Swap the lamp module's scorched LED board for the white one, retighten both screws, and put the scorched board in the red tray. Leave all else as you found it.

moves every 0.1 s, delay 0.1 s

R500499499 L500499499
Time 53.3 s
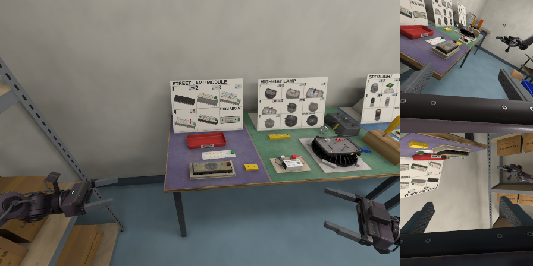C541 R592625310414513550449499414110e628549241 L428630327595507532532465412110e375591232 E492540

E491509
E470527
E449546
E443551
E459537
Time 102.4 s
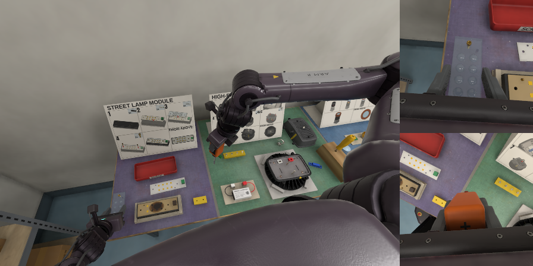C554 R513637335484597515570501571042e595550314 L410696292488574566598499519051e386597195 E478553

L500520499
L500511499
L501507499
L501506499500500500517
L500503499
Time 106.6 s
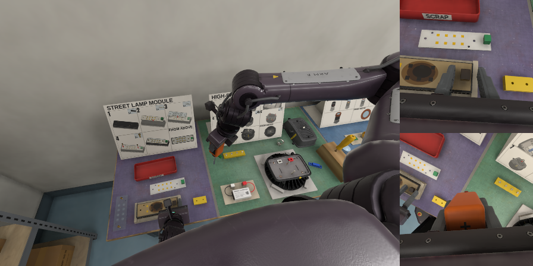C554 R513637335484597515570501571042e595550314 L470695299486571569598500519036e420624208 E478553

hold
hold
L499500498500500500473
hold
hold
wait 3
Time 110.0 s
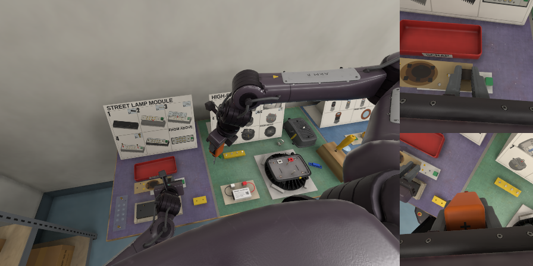C554 R513637335484597515570501571042e595550314 L462688327484571569598501522015e421624221 E478553

L487501543501499499500
L488502540500499500500
L491506531500499500500
L493512521
L496519509
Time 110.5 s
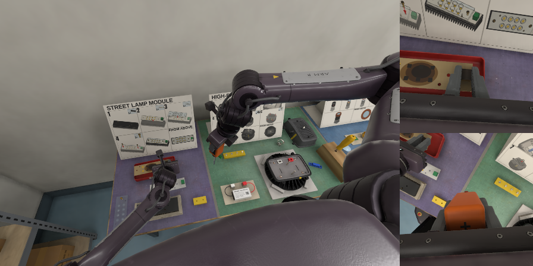C554 R513637335484597515570501571042e595550314 L457692347483571569597500524015e427623234 E478553

L498522501
L500518498
L500511499
L499508499
L499507498500499500514e509500503
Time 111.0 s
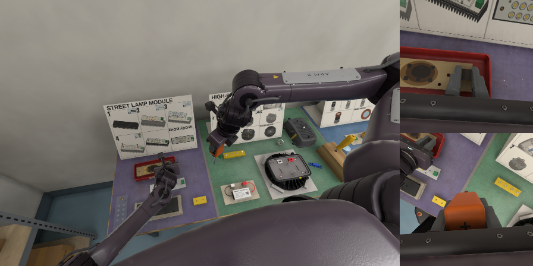C554 R513637335484597515570501571042e595550314 L456702348483571569597500524015e431623237 E478553

L500503498500499500509
L500500498
hold
hold
hold
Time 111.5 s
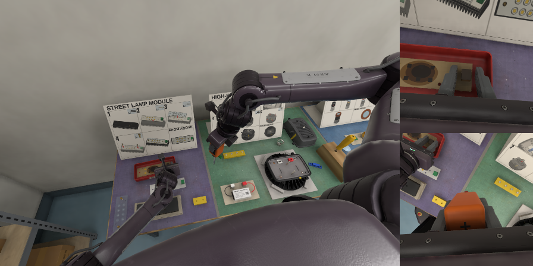C554 R513638335484597515570501571042e595550314 L456703348483571569597500525024e433623237 E478553

hold
hold
L499489499
L500479498500500500512
L500472493
L501470487500501500500
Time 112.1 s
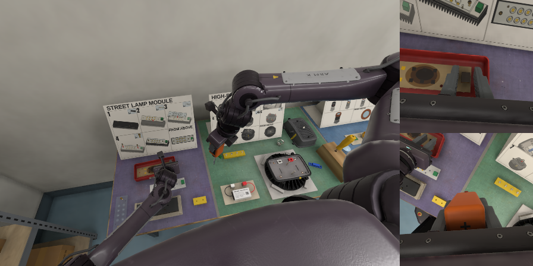C554 R513638335484597515570501571042e595550314 L456695347483571568597500525024e429623234 E478553

L502476474
L503484461499501500500
L504488452498501500500e483501468
L505488449498501499500
L506489447498501499500
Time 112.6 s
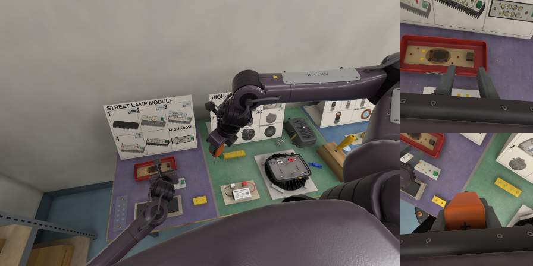C554 R513637335484597515570501571042e595550314 L459685326485573567598500522036e418623219 E478553

L505490448498501500500
L504491452498501500500
L504492458498501500500
L503494469
L502496481e498498490
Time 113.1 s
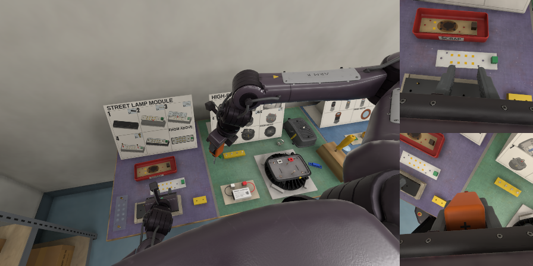C554 R513637335484597515570501571042e595550314 L461680303487575565598500520036e410620208 E478553

L501498490500500500500
hold
L499500499
hold
hold
hold
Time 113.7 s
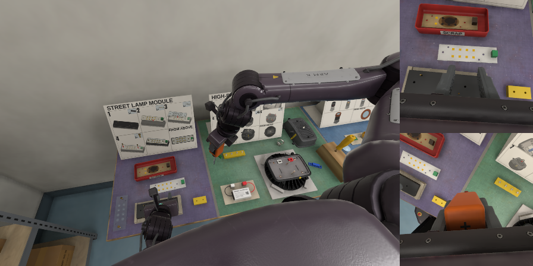C554 R513638335484597515570501571042e595550314 L461680301487575565598500520036e410619206 E478553

L504505506499500500500
L510511514497500499500
L516517523496499499500
L521523529496499499500
L523526533495499499500
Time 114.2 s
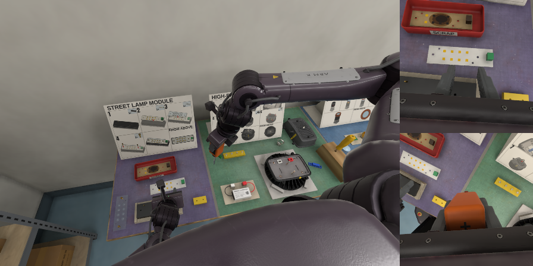C554 R513638335484597515570501571042e595550314 L468688311487579560598500521036e420624215 E478553

L523525532495499499500
L519521526496499499500
L513518519497499499500
L506515512
L502512507499500499500
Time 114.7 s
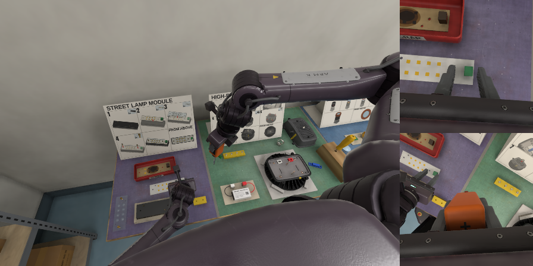C554 R513638335484597515570501571042e594550314 L476700325486583554597501523036e434626226 E478553

L500511504
L499509502
L500505500e506501501
L500501499e505501499
hold
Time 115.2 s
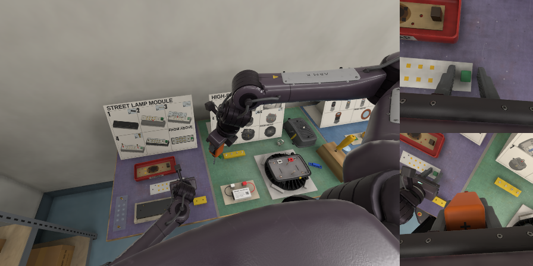C554 R513638335484597515570501571042e595550314 L477704326487583554597500523036e438626227 E478553

L499499499500500500473
hold
hold
hold
hold
hold
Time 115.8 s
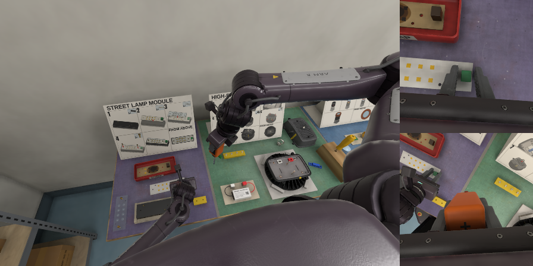C554 R513638335484597515570501571042e595550314 L477704327487583554597500523016e438626228 E478553

hold
hold
hold
L499499499501500500504
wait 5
L500489498
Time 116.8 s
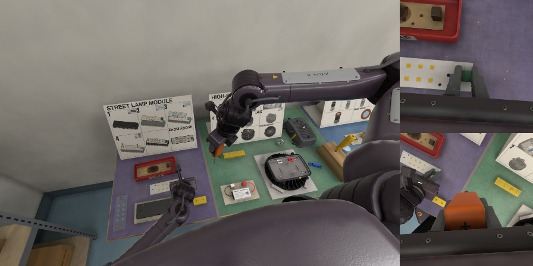C554 R513638335484597515570501571042e594550314 L477704327487583554597500523015e438626228 E478553

L500479498
L499472498
L499469497
L497477490
L495489480500501500500
